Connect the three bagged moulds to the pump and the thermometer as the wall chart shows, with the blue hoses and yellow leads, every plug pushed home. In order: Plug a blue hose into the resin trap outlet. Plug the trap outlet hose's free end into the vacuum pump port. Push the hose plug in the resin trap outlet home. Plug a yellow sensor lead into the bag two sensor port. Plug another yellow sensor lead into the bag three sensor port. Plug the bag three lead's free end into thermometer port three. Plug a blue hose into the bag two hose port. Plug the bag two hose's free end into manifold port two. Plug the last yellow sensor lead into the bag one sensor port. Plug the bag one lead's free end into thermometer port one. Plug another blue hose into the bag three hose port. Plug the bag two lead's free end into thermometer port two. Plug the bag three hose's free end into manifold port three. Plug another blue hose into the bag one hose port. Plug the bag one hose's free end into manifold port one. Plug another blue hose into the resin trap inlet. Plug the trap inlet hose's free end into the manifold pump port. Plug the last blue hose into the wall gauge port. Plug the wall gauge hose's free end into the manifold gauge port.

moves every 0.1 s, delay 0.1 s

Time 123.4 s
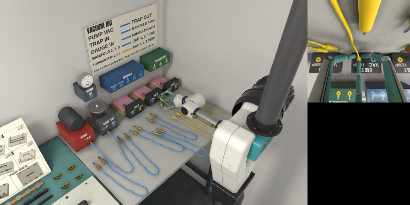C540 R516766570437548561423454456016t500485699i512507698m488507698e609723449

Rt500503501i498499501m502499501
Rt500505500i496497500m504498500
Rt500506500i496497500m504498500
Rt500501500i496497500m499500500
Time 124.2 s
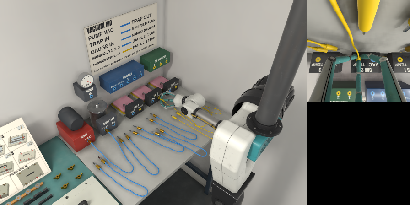C540 R516766570437548561423454456009t500490699i509506699m490506699e609723449

hold
hold
R500498499t500515495i481488491m519489492
R500497499t500516494i480487490m521488491
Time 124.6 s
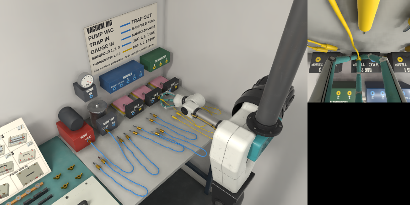C540 R516766570437548561423454456009t500490699i509506699m490506699e609723449

hold
Ri480486490
hold
hold
R499498499
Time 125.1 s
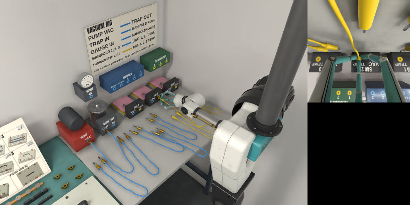C540 R516765570437548561423454456008t500490698i508506699m491506699e609723449

R498498500
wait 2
R499499500t500518493i476484488m523487489
Rt500520492i474483486m526485488
Rt500523491i471481484m528483486
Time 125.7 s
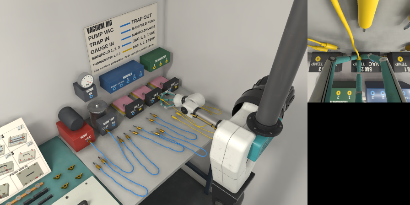C540 R516765571437548561423454456007t500490698i509506699m491506698e609723450

hold
R499499500t500522491
R498499501
R497499502
hold
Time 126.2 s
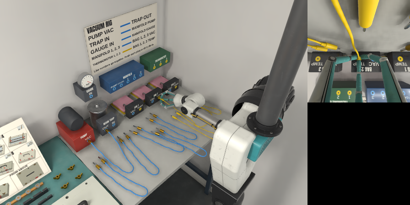C540 R516765571437548561423454456007t500490698i508505699m491505698e609723450

hold
hold
hold
R498499501
R497500502
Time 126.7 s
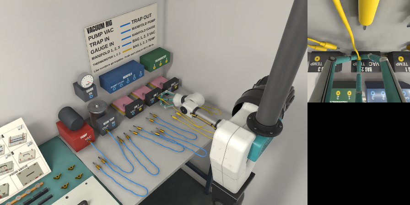C540 R515765571437548561423454456007t500490698i509505699m491505698e608723450

hold
hold
hold
R496500502
R495500504
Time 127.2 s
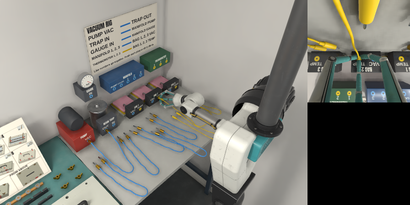C540 R515765572437548561423454456007t500490698i509505699m492505698e608723451

hold
hold
hold
hold
R496500504
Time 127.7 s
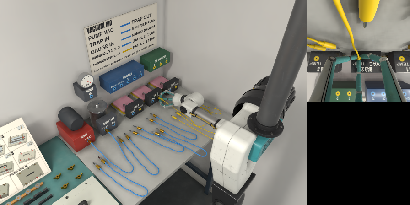C540 R515765572437548561423454456007t500490698i509505699m492505698e607723451

R495500505
hold
R495500504
hold
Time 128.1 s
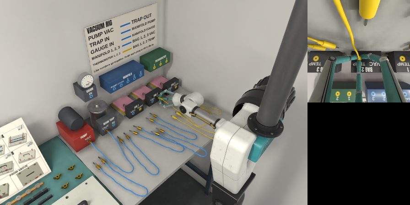C540 R514765573437548561423454456007t500490698i509505699m492505698e607723452

hold
R496500503
hold
R495500503
Ri470481483m526484487
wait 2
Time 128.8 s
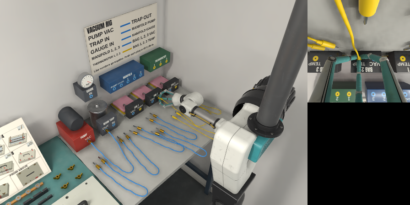C540 R514765573437548561423454456007t500490698i509505698m492505698e606723452

R498500501e497500500
R500499499
R500499498
hold
hold
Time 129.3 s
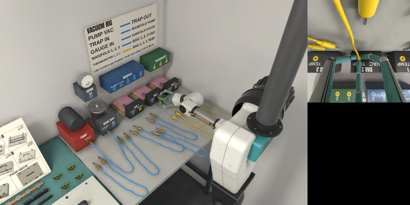C540 R514765573437548561423454456007t500490698i508505699m492505698e606723451

hold
R501499498
R502499497
hold
R502499497t500520492i474482485m524486488
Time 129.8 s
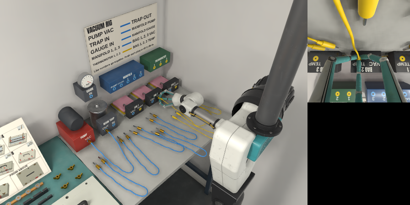C540 R514765572437548561423454456007t500490698i508505699m491505698e606723451

Rt500522491i471480484m527484487
hold
Ri471480483
hold
R502499497
R503499496
hold
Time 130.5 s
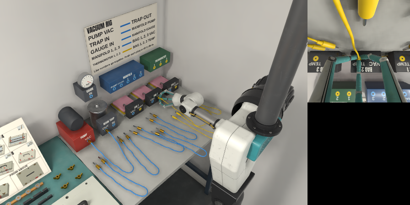C540 R514765572437548561423454456007t500490698i508506699m491505698e606723451

hold
Ri472479483m528484486
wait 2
R502499497
R501499498t500517493i479483488m521488490
Rt500506498i493494497m507496497
Rt500499500i501500500m499500500
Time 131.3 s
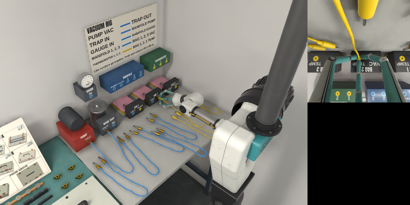C540 R514765572437548561423454456007t500490698i508506699m491505698e606723451

Rt500499500i501501500m499501500
Rt500498500i501501500m499501500
Rt500498500i501500500m499501500
Rt500495500i505502500m496502500
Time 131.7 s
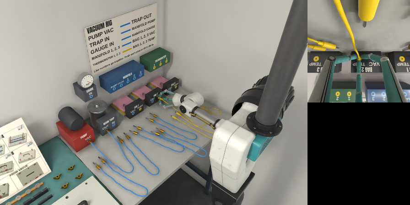C540 R514765572437548561423454456013t500488699i510508699m489507699e607723451

Rt500495500i505502500m495502500
Rt500496500
Ri502500500
hold
Ri501500500
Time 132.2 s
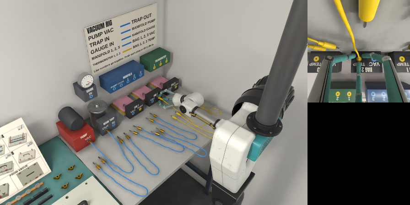C540 R514765572437548561423454456024t500482699i516509699m483509699e607723451

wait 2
R502491496500499500500
R504484493500498499500
R508478491499497498500
R511477489498496497500
R517481491497493496500
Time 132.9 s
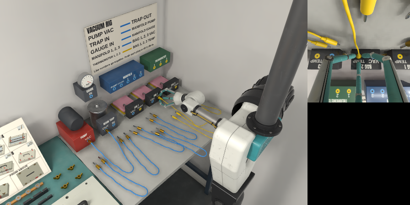C540 R515762571436549560423455455024t500482699i516509699m483509699e610723451

R523489492496490494500
R532494497495488492500e554467535
R538497500494487491500e556459540
R542496505493486491500e553452543
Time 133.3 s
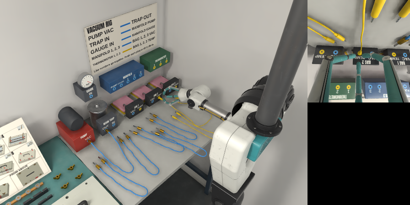C540 R522758568435555552425458450025t500482699i516509699m483509699e623717457

R541497507493486491500e547448544
R535497507493486491500
R528498506493487492500
R517502504495489493500
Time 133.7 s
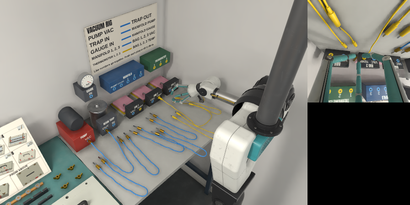C540 R536758570434565538429461441025t500482699i516509699m483509699e639702470

R509507502496492495500
R502512500498495497500
R501513499499497498500
R500510498
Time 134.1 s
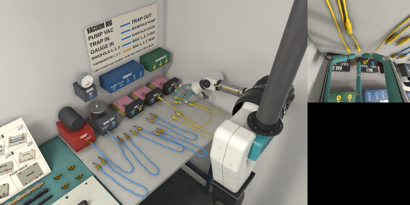C540 R540760571435571527433463436025t500482699i516509699m483509699e641694477

hold
hold
hold
hold
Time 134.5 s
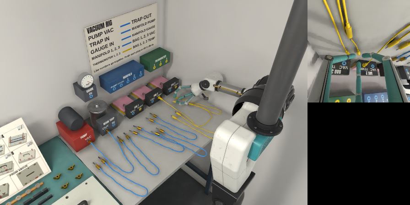C540 R540763571435571526433463435025t500482699i516509699m483509699e640695478

R499499500
R498501501
R497503502499499500500
R496505502
R496506501
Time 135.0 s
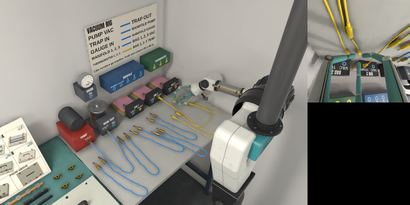C540 R540764572435572526434463435025t500482699i516509699m483509699e639695478

R497507500500499500500t500501500i499499500m502499500
R497507500t500502500i496497499m504498499
R498507500t500500501i499499500m501500500
R499506499t500501500i497499499m503499499
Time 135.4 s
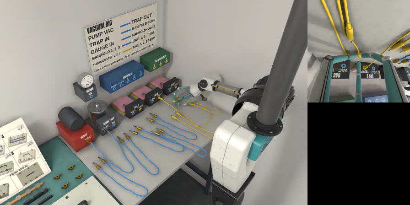C540 R539767572435572525434462435020t500483699i514508699m486508699e636696479

R500504499t500506498i492496498m508496498
R500502498t500502500i499499500m501499500
Rt500504499i496497499m504497499
Rt500497502i505502502m495503502
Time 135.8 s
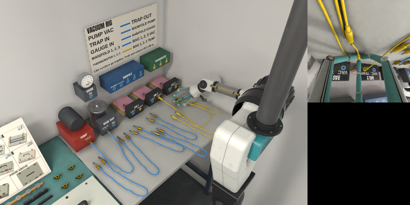C540 R539769573435571525434462435012t500487698i511507698m490506698e635696479

Rt500496501i503501501m501499501
hold
Rm503498501
Rt500499501i499499500m501500500
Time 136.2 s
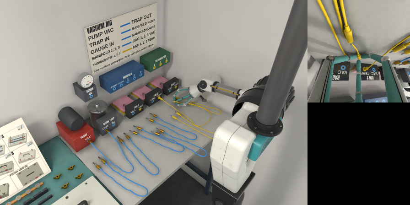C540 R538769572435571525434463435013t500486698i512507699m490505699e635696479

Rt500503499i494496498m505497498
Rt500505498i491495497m507496496
R500500498t500505499
Ri494495498
